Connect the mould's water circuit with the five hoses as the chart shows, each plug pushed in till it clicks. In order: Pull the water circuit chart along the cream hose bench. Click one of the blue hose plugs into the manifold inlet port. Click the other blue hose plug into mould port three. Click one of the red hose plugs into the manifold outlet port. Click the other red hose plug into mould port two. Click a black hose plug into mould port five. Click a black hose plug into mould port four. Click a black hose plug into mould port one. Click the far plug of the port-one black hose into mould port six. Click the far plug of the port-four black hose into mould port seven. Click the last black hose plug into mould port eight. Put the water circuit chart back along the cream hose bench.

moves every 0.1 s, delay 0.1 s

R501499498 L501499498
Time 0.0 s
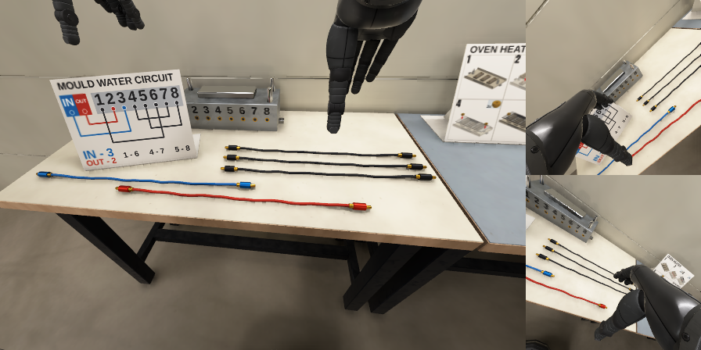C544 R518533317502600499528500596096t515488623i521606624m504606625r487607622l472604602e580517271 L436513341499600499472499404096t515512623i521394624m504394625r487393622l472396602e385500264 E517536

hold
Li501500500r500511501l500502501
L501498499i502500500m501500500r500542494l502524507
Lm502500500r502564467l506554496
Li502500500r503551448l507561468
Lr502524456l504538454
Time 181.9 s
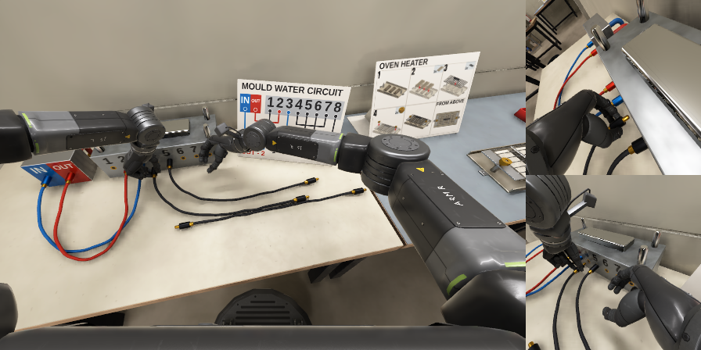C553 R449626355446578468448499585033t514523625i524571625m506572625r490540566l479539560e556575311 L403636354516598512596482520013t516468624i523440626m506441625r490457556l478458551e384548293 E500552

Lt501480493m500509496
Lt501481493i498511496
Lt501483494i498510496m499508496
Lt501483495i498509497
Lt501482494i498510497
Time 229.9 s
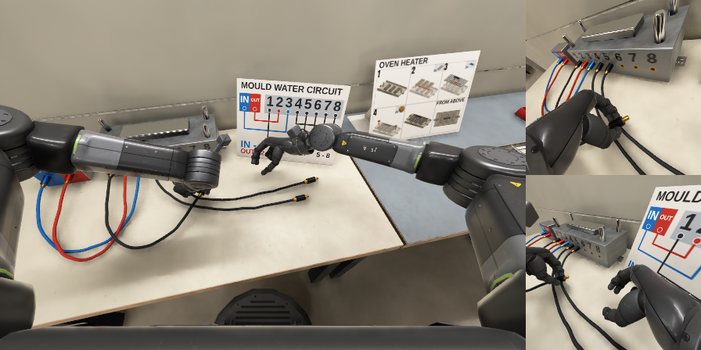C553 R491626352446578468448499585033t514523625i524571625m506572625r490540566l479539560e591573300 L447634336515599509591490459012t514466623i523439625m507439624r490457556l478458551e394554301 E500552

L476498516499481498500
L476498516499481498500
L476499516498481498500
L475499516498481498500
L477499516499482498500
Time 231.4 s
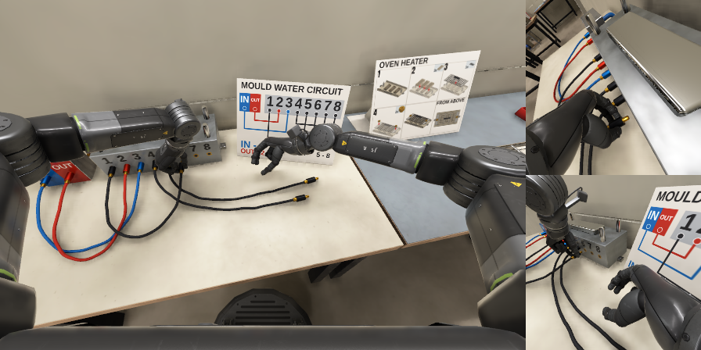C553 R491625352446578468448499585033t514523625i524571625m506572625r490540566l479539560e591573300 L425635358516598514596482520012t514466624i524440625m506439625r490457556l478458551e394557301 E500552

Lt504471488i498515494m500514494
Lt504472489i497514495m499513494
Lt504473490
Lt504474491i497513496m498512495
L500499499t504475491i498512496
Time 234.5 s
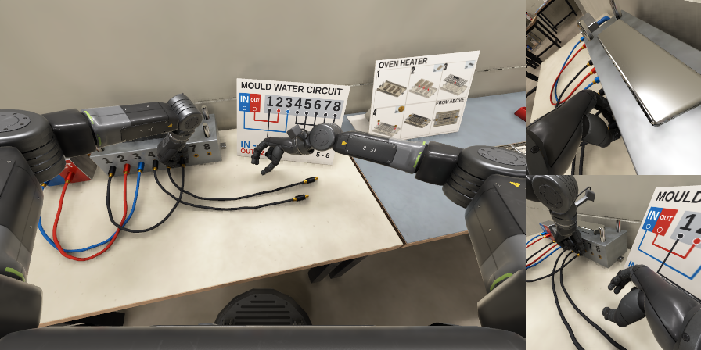C553 R491625353446578468448499585033t514523625i524571625m506572625r490540566l479539560e591573301 L424635366515598513596482521014t513468625i524440626m506440625r490457556l478458551e398558304 E500552

L500500500
L500499499t504485496i499509497m500505498
hold
L500499499
hold
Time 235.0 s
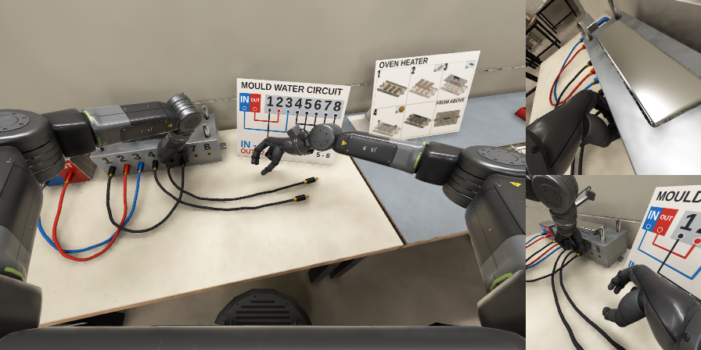C553 R491626352446578468448499585033t514523625i524571625m506572625r490540566l479539560e591573300 L424635366515598513596482520014t513468625i524440626m506440625r490457556l478458551e398558304 E500552

hold
L500500499500500499500t502493498i499504499m500503499
Lt499500500i499500500m499500500
Lt500501500i500499500m500499500
Lt500501500i500498500m500498500
L500500499t500502500i500498500m500497500
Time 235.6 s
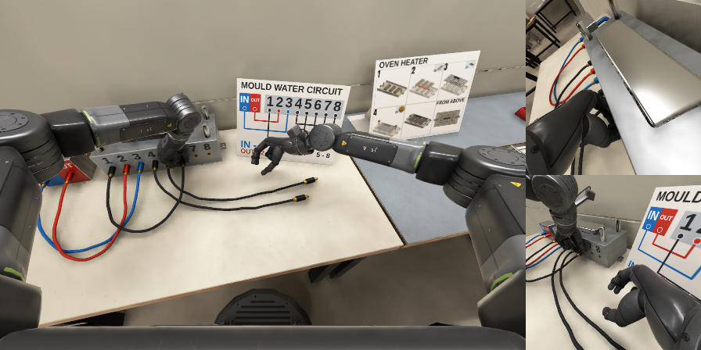C553 R491626352446578468448499585033t514523625i524571625m506572625r490540566l479539560e591573300 L424635366516598513596482521016t513470625i524438626m506440625r490457556l478458551e398558304 E500552

Lt500502500i500497500m500496500
Lt500502500m500495500
hold
Lm500495501
hold
L499500498500499500500t501503500i500497500m501491501r500501502l500501502
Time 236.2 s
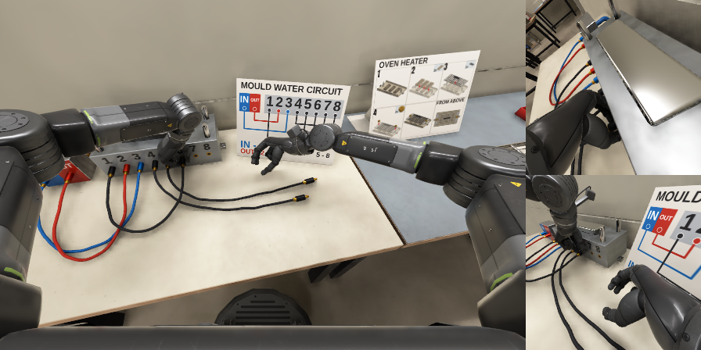C553 R491626352446578468448499585033t514523625i524571625m506572625r490540566l479539560e591573300 L424635366516598513596482520021t513473625i524435626m506438624r490457556l478458551e398558304 E500552

L499500496499497499500t502502499m501490501r500501504l500501503
L500500492499493499500i500498499m501489501l501503504
L500500487498487498500m500490501r500501506l501501505
L501500484497484497500m500491502
L502499484496483497500m500494501r500501505l500500503
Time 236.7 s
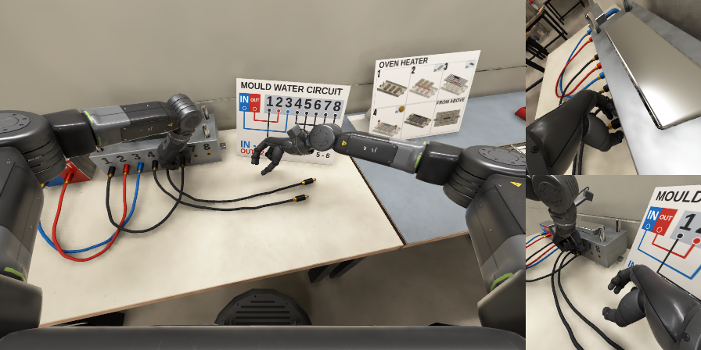C553 R491626352446578468448499585033t514523625i524571625m506572625r490540566l479539560e591573300 L425635362516598513593481533029t515474624i524433625m507429625r490459562l479461556e398558304 E500552

L502500487497486497500t500499500m500498501r500501503
L502500491498491498500m499500500r500500502l500500502
L501499495m499502500r500500501
Lm499502500
Lm500503500
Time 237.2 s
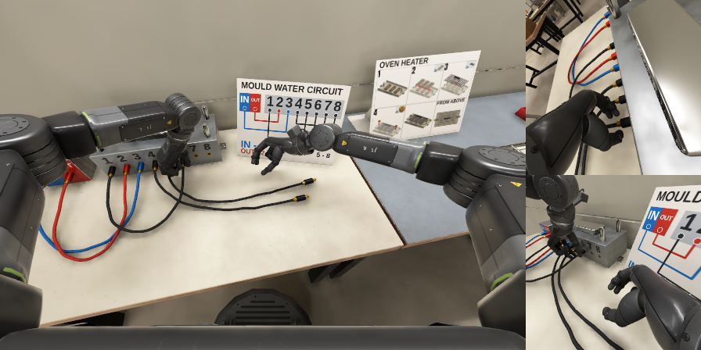C553 R491626352446578468448499585033t514523625i524571625m506572625r490540566l479539560e591573300 L426635358517598512585479548028t515474624i524433625m506428626r490460566l478461559e398559303 E500552

Lt500498500i500502500
Lt500496500i500504500m500505500
Lm500506499
Lt500496500i500504500
Lt500497500i500504500m500505500
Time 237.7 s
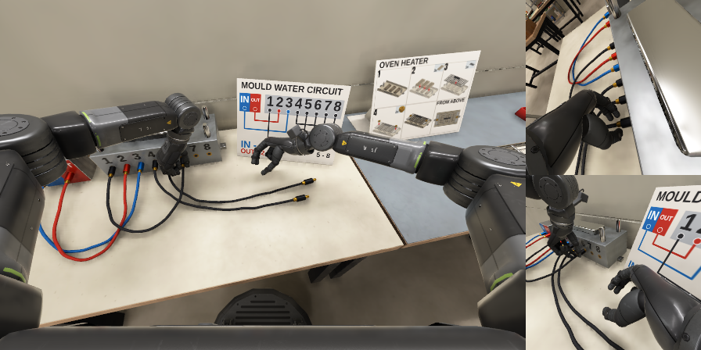C553 R491625352446578468448499585033t514523625i524571625m506572625r490540566l479539560e591573300 L426635358517598512585479548020t515470624i524436625m506435625r490460566l478461559e398559303 E500552

Lt500497500i500504500m500504500
Lt500497500i500504500m500504500
Lt500496500i500504500m500505500
Lt500496500i500505500m500504500
Lt500501500i500505500m500505500
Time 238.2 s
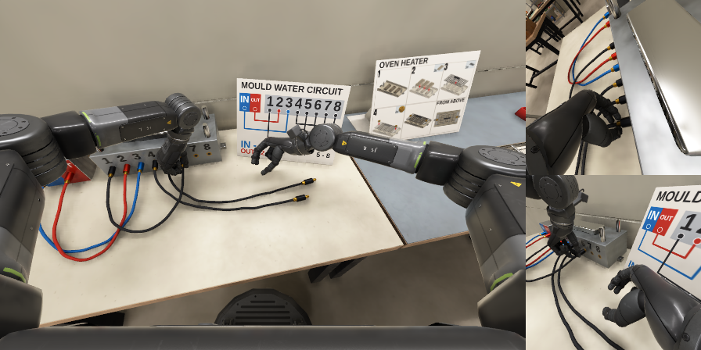C553 R491626352446578468448499585033t514523625i524571625m506572625r490540566l479539560e591573300 L426635358517598512585479548010t515466624i524442625m506440626r490460566l478461559e398559303 E500552

Li500505500m500506500
Li499500500
Lm500507499
L500499502m500508499
L500499504t501491498i499505499m500506497
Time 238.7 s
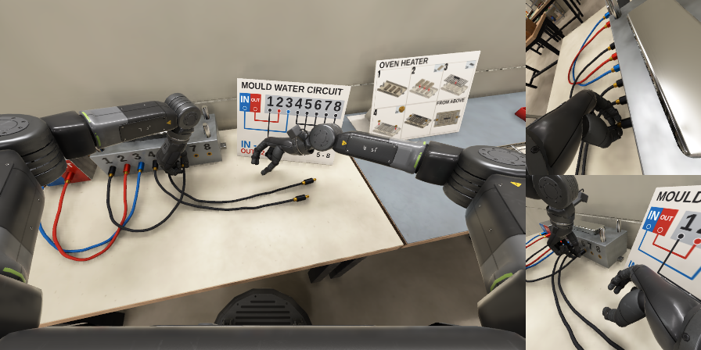C553 R491625352446578468448499585033t514523625i524571625m506572625r490540566l479539560e591573300 L426635358517598512585479548009t515469625i523444626m507444627r490460566l478461559e398559303 E500552

L499498505t503474490i498513495m499513492r500500497l501500498
L498498507t505461481i496520491m498519487
L497498509t506458477i495521489m497522486r500500497l501500497
L497498510t506459478r500500497
L497498509r500500497l500500498
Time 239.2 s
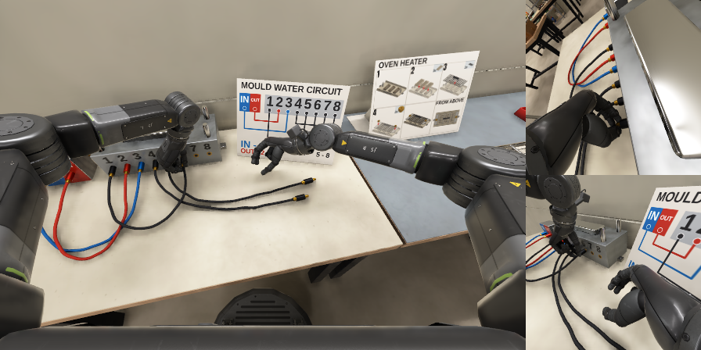C553 R491625353446578468448499585033t514523625i524571625m506572625r490540566l479539560e591573301 L425635360517598511585480548004t514465624i524447625m506445626r490460563l479461557e399560305 E500552

L497499507t507459478r500500497l500500498
L497501507i494521490m498523487r500500497l500500498
L498502507l500499498
L499503507m498523486r500499497l500499498
L500503508t507458477i494522489m498524486l500499498
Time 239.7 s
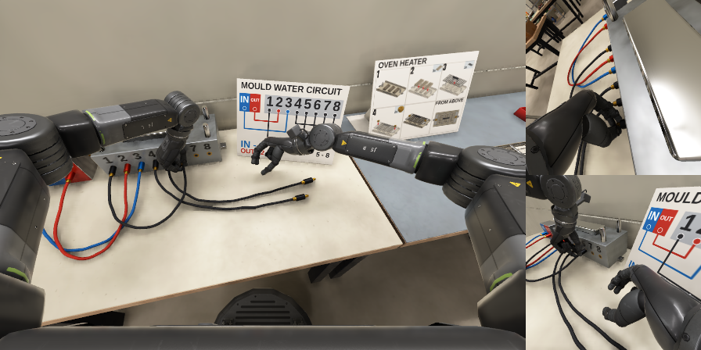C553 R491625353446578468448499585033t514523625i524571625m506572625r490540566l479539560e591573301 L425635361517598511585480548004t514465624i524448625m506445626r490460559l479460553e399560306 E500552

L501502508
L501500508i494522489r499499499l500499499
L501499507501499500500
L499499507
L499500506r500499499
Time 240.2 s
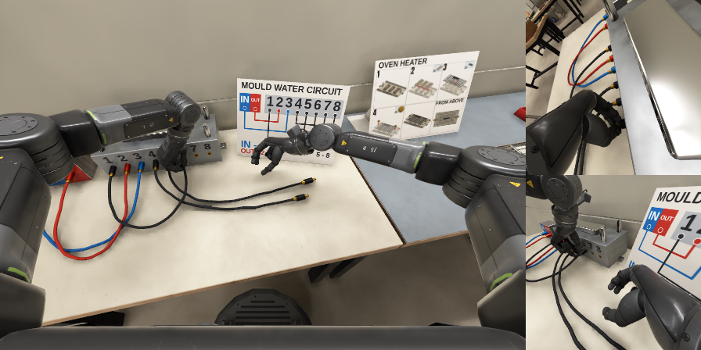C553 R491625353446578468448499585033t514523625i524571625m506572625r490540566l479539560e591573301 L425635361517598511585480549004t514465624i523447626m506445627r490458557l478459552e400560306 E500552

L499501505
L500501501
L501500497
R500500501 L502499497
L502499497t506458478r500499500
Lt505467485i496515493m499517490r500500502l501501501
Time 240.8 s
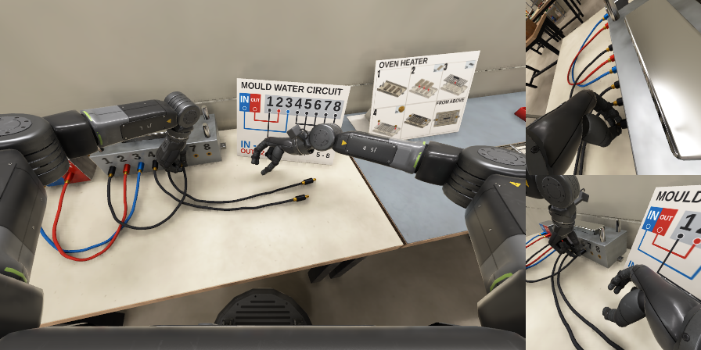C553 R491626353446578468448499585033t514523625i524571625m506572625r490540566l479539560e591573300 L425635359517598512585479549004t514465624i524448626m506445627r490458556l478458551e398559304 E500552

Lt502486496i499502498m500504496r500501503l501501504
Lt501500500i501491501m501495499r500502507l501502507
L501500497t501502500i502490500m501494498r500501505
Lt501503500m500495499l500500503e502497502
Li500497499m500497499r500500502l500500502
